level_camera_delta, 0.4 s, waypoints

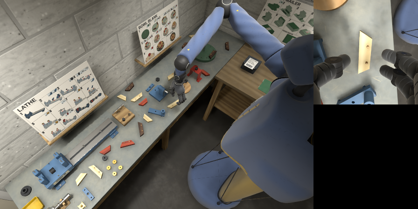R 142 1165 794, 0 100 0, 58 0 -82, 52, tips 0 -38 177, 15 36 178, -15 36 178. Base. Camera 2106, 0 84 54, 100 0 0

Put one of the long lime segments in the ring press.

R497502499500500501501t500501500i500500500m500500500 B500500500
